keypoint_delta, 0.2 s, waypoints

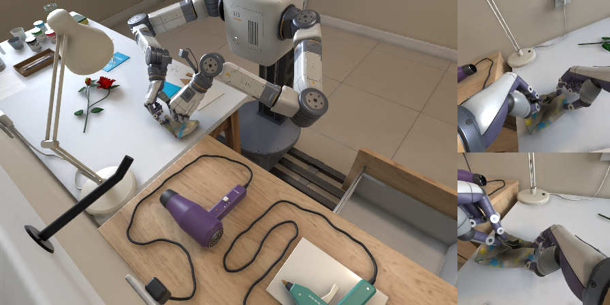R -280 681 725, 43 81 -39, -68 1 -73, 16, tips 16 25 123, 16 69 124, 6 44 72, -10 40 64, -21 39 57. L -223 634 677, -32 93 17, 63 7 78, 0, tips 14 -34 125, 24 -47 125, 7 -48 126, -10 -43 56, -22 -42 51. Base. Camera 1445, -6 78 63, 100 8 0

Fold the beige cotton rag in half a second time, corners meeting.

R500501500489499488511499511t500510498i501491498m500500497r500500497l501501498 L500500500t502484495i498505498m499506496r499500500l501501501
